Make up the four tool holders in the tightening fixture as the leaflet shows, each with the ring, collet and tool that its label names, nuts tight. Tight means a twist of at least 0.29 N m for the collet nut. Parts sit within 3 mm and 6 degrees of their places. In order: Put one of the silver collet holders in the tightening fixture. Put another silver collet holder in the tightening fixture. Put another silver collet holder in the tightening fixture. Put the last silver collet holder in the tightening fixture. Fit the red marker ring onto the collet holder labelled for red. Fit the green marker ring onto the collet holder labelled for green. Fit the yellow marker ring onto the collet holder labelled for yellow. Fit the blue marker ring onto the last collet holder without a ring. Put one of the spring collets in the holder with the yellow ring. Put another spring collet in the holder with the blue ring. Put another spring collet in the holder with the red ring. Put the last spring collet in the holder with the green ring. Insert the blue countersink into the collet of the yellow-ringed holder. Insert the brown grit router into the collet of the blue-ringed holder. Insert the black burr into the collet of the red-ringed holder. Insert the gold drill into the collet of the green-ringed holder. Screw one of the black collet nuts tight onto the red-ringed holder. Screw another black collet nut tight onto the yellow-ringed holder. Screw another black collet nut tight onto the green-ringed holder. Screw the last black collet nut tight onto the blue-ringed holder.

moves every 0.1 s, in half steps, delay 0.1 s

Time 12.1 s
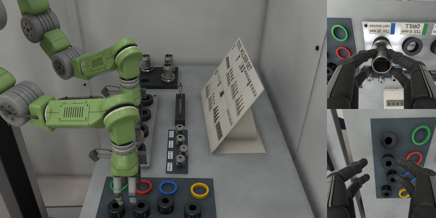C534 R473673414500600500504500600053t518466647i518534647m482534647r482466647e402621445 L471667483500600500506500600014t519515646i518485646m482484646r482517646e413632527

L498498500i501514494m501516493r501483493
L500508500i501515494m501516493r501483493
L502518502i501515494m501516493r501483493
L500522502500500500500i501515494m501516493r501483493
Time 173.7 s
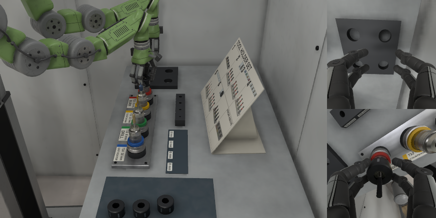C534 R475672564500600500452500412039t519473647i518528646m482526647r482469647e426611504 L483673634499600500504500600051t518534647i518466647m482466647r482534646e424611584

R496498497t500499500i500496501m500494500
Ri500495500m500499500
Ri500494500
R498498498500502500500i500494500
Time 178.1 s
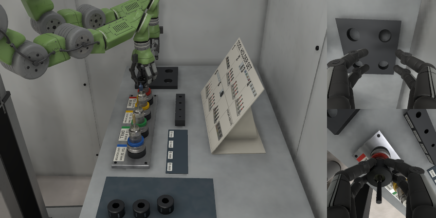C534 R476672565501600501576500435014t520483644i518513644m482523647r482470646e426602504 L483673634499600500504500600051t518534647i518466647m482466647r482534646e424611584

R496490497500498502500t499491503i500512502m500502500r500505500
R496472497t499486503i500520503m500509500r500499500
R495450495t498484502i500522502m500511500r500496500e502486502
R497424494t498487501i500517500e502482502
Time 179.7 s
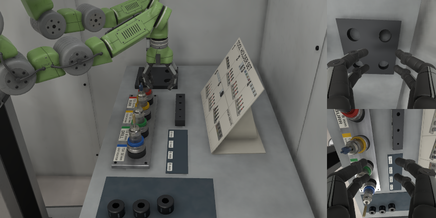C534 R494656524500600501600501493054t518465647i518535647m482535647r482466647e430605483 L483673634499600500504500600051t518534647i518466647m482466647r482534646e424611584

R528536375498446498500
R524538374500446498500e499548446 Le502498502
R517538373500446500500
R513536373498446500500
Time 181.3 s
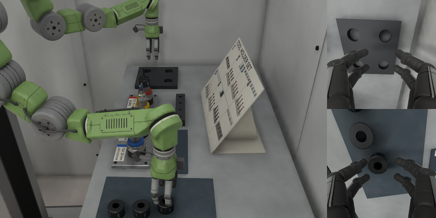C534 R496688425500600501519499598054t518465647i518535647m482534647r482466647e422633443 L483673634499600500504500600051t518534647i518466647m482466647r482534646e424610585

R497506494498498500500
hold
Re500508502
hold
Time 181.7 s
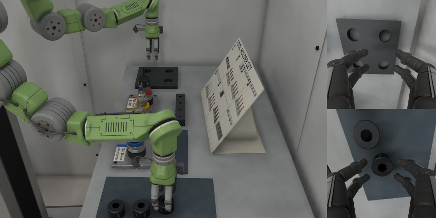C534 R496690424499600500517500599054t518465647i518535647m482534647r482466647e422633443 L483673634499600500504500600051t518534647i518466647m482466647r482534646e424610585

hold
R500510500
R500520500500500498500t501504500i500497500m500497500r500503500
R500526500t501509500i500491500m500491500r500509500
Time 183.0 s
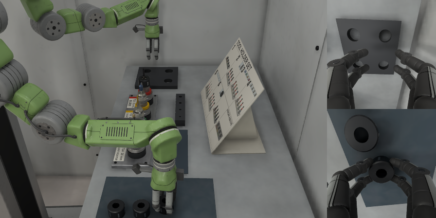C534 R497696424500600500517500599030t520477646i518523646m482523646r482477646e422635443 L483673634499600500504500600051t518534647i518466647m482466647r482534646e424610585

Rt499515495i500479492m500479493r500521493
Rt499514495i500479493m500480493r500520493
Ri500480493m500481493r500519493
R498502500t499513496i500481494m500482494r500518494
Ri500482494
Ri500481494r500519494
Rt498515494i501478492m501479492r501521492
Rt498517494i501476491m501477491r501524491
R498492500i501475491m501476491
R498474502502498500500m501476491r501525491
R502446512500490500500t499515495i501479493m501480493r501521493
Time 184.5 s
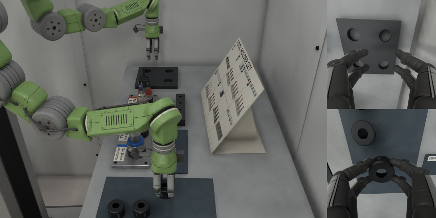C534 R497680432500600500498500600030t519477646i518523646m482523646r482477646e422632446 L483673634499600500504500600051t518534647i518466647m482466647r482534646e424610585

R499428601500426502500e512474533 Le502500502
R496438607502420502500
R493448612502418502500
R487454617502416502500
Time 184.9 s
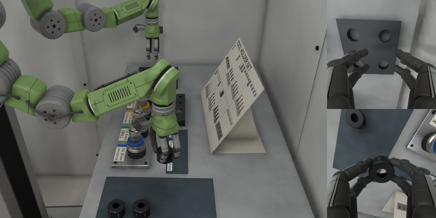C534 R497666453500600500447500585030t519477646i518523646m482523646r482477646e423627454 L483673634499600500504500600051t518534647i518466647m482466647r482534646e424611585

R483458617500414500500
R479462618500412500500i501477491m501477491r501523491
R477466618502412500500
R475468618502412502500
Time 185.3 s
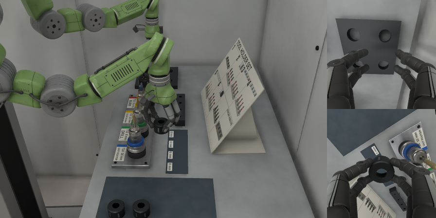C534 R493658478500600499407501537030t519477646i518524646m482523646r482477646e423623463 L483673634499600500504500600051t518534647i518466647m482466647r482534646e424611585

R471468617502414502500
R467468615502414500500
R462470612502414500500i501477491m501477491r501523491
R461470612502414500500i501477491m501477491r501523491
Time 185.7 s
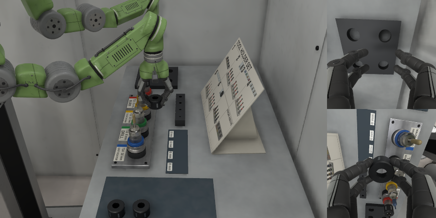C534 R488653500500600500402500482030t519477646i518524646m482523646r482477646e423618470 L483673634499600500504500600051t518534647i518466647m482466647r482534646e424611584

R458470610502414500500i501477491m501477491r501523491
R455472605502418500500i501477491m501477491r501523491
R455480599502422500500i501477491m501477491r501523491
R462494580502436500500i501477491m501477491r501523491
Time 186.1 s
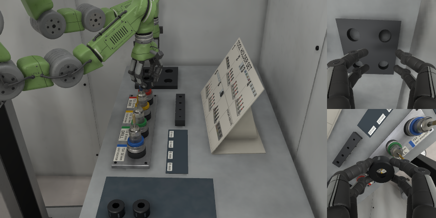C534 R480647524500600500431500428030t519477646i518523646m482523646r482477646e422612481 L483673634499600500504500600051t518534647i518466647m482466647r482534646e424611584

R473508552502458500500i501477491m501477491r501523491
R483512524502478500500i501477491m501477491r501523491
R493508507i501477491m501477491r501523491
R498500498502498500500i501477491m501477491r501523491
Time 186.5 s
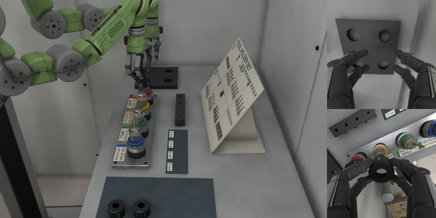C534 R474648537500600500459500409030t519477646i518523646m482523646r482477646e422613487 L483673634499600500504500600051t518534647i518466647m482466647r482534646e424611584

Ri502477491m502477491r502523491
Ri502477491m502477491r502523491
Ri502477491m502477491r502523491
R498500498i502477491m502477491r502523491
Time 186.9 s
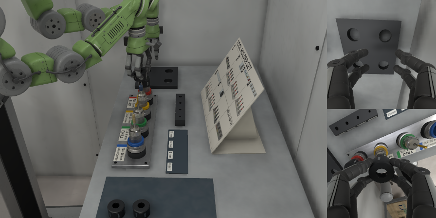C534 R474648537500600500460500408030t519477646i518523646m482523646r482477646e422614487 L483673634499600500504500600051t518534647i518466647m482466647r482534646e424611584

R496516499500494500500i502477491m502477491r502523491
R496534499500488500500i502477491m502477491r502523491e498520498
R496552499500482500500i502477491m502477491r502523491e494528497 Le502498502
R496564499500478500500i502477491m502477491r502523491
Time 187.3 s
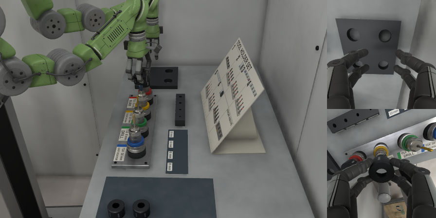C534 R474656537499600500467500405030t519477646i518523646m482523646r482477646e421618487 L483673634499600500504500600051t518534647i518466647m482466647r482534646e424610584

R498564498500478498500i502477491m502477491r502523491
R498556498502482498500i502477491m502477491r502523491
R496546497502488500500i502477491m502477491r502523491
R497536496502504500500i502477491m502477491r502523491
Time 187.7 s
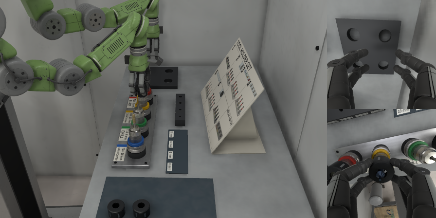C534 R474667537499600500479500402030t519477646i518523646m482523646r482477646e420624486 L483673634499600500504500600051t518534647i518466647m482466647r482534646e424610584

R497522496500548500500i502477491m502477491r502523491
R497506496500594500500i502477491m502477491r502523491
R497504494500618500500i502477491m502477491r502523491
R497504494498624500500i502477491m502477491r502524491
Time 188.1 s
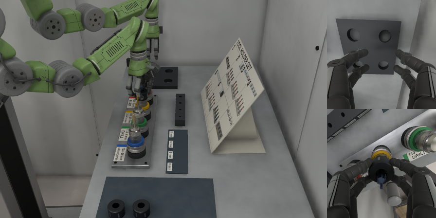C534 R474670538500600501440501420030t519477646i518523646m482523646r482477646e419625485 L483673634499600500504500600051t518534647i518466647m482466647r482534646e424610584

R497504494498624502500i502477491m502477491r502524491
R497504494500622502500i502476491m502477491r502524491
R497504492500622500500i502476491m502477491r502524491
R497504492498624500500i502476491m502477491r502524491
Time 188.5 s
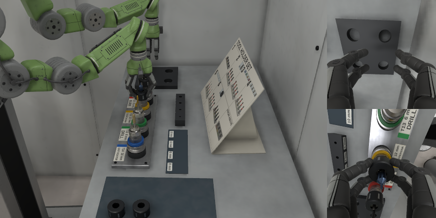C534 R474670538501600501400500507030t519477646i518523646m482523646r482477646e419621484 L483673634499600500504500600051t518534647i518466647m482466647r482534646e424610584

R497504494498624502500i502476491m502477491r502524491
R497504494500624502500i502476491m502477491r502524491
R497504492500624502500i502476491m502477491r502524491
R495504493500624502500i502476491m502477491r502524491e500488498
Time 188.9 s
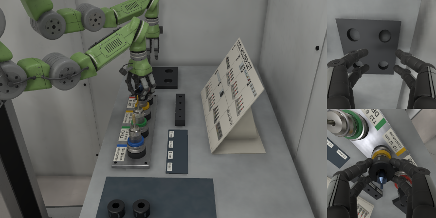C534 R474670538500600501434500575030t519477646i518523646m482523646r482477646e418618484 L483673634499600500504500600051t518534647i518466647m482466647r482534646e424610584

R495504493500624502500i502476491m502477491r502524491e500492500
R495504495500622502500i502476491m502477491r502524491
R495504495498622502500i502476491m502477491r502524491
R495504495498624502500i502476491m502477491r502523491
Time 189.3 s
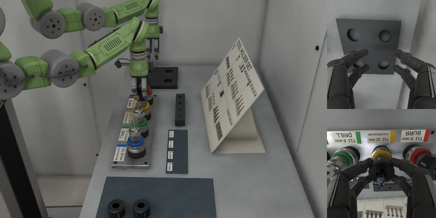C534 R474670538500600501516499599030t519477646i518523646m482523646r482477646e418616484 L483673634499600500504500600051t518534647i518466647m482466647r482534646e424610584

R495504495500624500500i502476491m502477491r502523491
R495504495500624500500i502476491m502477491r502523491
R495504495500624502500i502476491m502477491r502523491
R495504495500622502500i503476491m503476491r503523491
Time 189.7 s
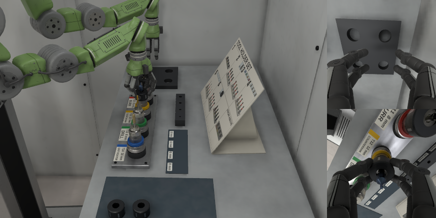C534 R474671538500600501592500540030t519477646i518523646m482523646r482477646e418610484 L483673634499600500504500600051t518534647i518466647m482466647r482534646e424610584

R495504495500622500500i503476491m503476491r503524491e500490500
R495504495500624500500i503476491m503477491r503524491
R495504495500624502500i503476491m503477491r503524491e502494502
R495504495500624502500i503476491m503477491r503523491
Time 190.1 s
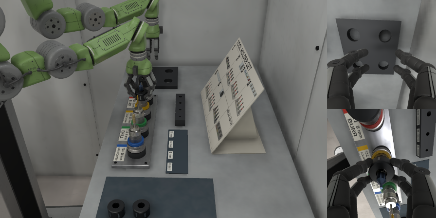C534 R474671538500600501593500464030t519477646i518523646m482523646r482477646e418608484 L483673634499600500504500600051t518534647i518466647m482466647r482534646e424610584

R495504495498622502500i503476491m503477491r503523491
R495506495498616500500t499513495i502482494m502482494r502518494
R495506495500582500500t500505499i501494499m501494499r501506499e500494502
R495506495500544500500t500499500i500501500m500501500r500500501
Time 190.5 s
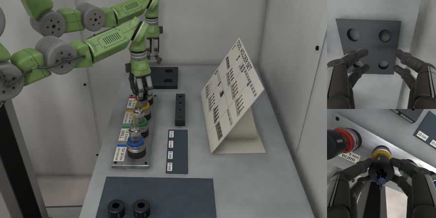C534 R474671538500600500536500407031t519477646i518523646m482523646r482477646e418605484 L483673634499600500504500600051t518534647i518466647m482466647r482534646e424610584

Rt500499500i500501500m500501500r500499500
R497506494498506502500t500499500i500502500m500502500r500499500e502508502 Le502498502
Rt500498500i500502500m500502500r500499499
Rt499495500i500505500m500505500r500496500
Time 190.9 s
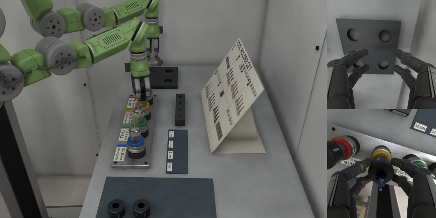C534 R474671538500600500525500403036t520474647i518526646m482526646r482474646e418605484 L483673634499600500504500600051t518534647i518466647m482466647r482534646e424610584

Rt499494500i500505500m500505500r500495500
R496498497500490500500r500494500
R496498497500448500500t500498500r500497500
R498498498500404498500t499500500
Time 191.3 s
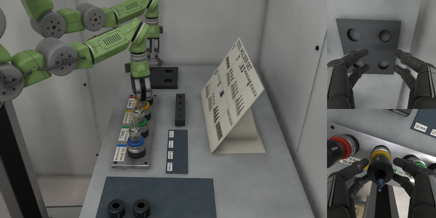C534 R474671537500600500532500405047t519468647i518531646m482530646r482469646e418606484 L483673634499600500504500600051t518534647i518466647m482466647r482534646e424610584

R498498498502384500500t500501500
R498500498500380500500
R498500498500380500500
R498498498500380500500
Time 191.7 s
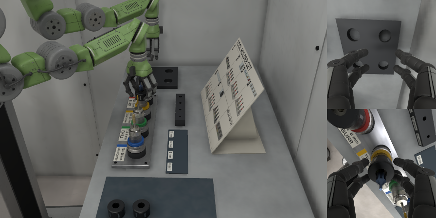C534 R474672537500600500592500460047t519469647i518531646m482531646r482468646e418609484 L483673634499600500504500600051t518534647i518466647m482466647r482534646e424610584

R497498496502380500500
R498498498502382500500
R497500496500382500500
R498498498500380500500
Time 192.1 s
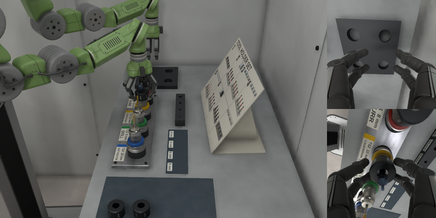C534 R474671537500600500584500554046t519469647i518531646m482531646r482468646e418613484 L483673634499600500504500600051t518534647i518466647m482466647r482534646e424610584

R498500498500380500500
R498498498500380498500
R498498498500380498500
R498498498500382500500
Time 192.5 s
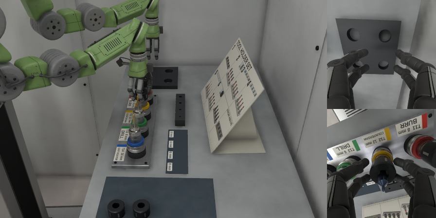C534 R474671537500600500512500599046t519469647i518531646m482531646r482468646e418616484 L483673634499600500504500600051t518534647i518466647m482466647r482534646e424610584

R498498498500382500500
R497498496500380500500
R498500498500380500500
R500500498500382500500
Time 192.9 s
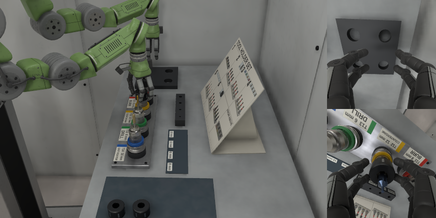C534 R474671537500600500440500580046t519469647i518531646m482531646r482468646e418618484 L483673634499600500504500600051t518534647i518466647m482466647r482534646e424610584

R498498498500382500500
R497498496500380500500
R498498498502380500500
R498498498502380500500
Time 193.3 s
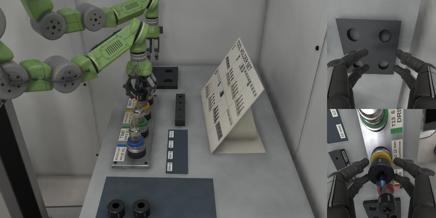C534 R474672537500600500400500505046t519469647i518531646m482531646r482468646e418621484 L483673634499600500504500600051t518534647i518466647m482466647r482534646e424610584

R498498498500382498500
R497500496500382498500t500503500i500497500m500498500r500503500
R498500498500380500500t500505500i500496500m500496500r500504500
R498498498500392500500t500505500i500496500
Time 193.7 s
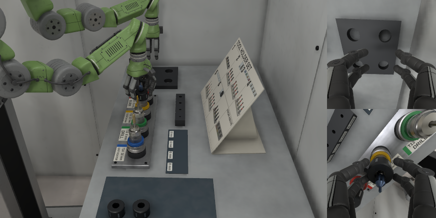C534 R474672537500600500432500427044t519470647i518530646m482530646r482469646e419624485 L483673634499600500504500600051t518534647i518466647m482466647r482534646e424610584

R498498498502434500500t500505500i500496500m500496500r500504500
R498498498502476500500t499500500i500496501m500496501r500504501
Rt500499500i500496501m500496501r500504501
R496498497i500495500m500496500r500499500
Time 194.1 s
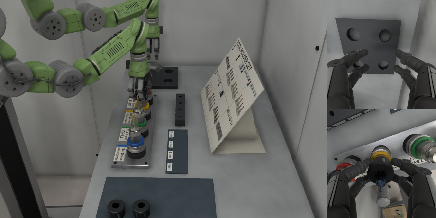C534 R474671537500600501466500406036t518473647i518525647m482525647r482473647e419625485 L483673634499600500504500600051t518534647i518466647m482466647r482534646e424610584

R496498497500512500500i500494500m500495500
R497500496500554500500i500499500m500494500
R498500498500598500500t500502499i500498499m500499499r500503499
R498498498500618500500t500514496i500483494m500483494r500520495
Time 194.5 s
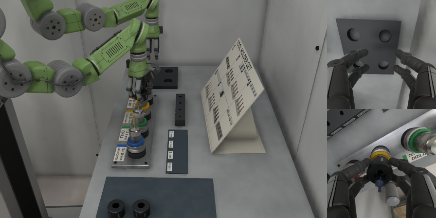C534 R474671537500600501443500418035t519472647i518522647m482523647r482471647e419625485 L483673634499600500504500600051t518534647i518466647m482466647r482534646e424610584

R498498498500622500500t500524491i500468485m500469485r500534487
R500498498500622500500t500529488i500461479m500460479r500541481
R499498496500622500500m500461479
R499496496500622500500t499525489
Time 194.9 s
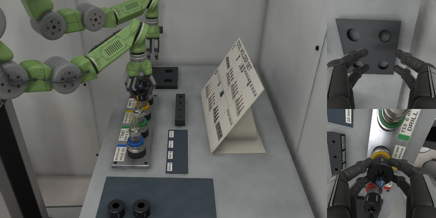C534 R474672537500600501400500492027t520477645i518520646m482522646r482475646e418621484 L483673634499600500504500600051t518534647i518466647m482466647r482534646e424610584

R499496496500622500500m500461479r500539481
R499498496500622500500
R499498496498622500500e503486504
R497496496498622502500
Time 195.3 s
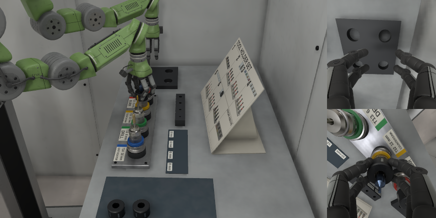C534 R474672538500600500440500580026t520478645i518520646m482522646r482475646e418617484 L483673634499600500504500600051t518534647i518466647m482466647r482534646e424610584

R497498494500622500500
R499498494500622500500
R497498494500622500500
R497498494498622502500
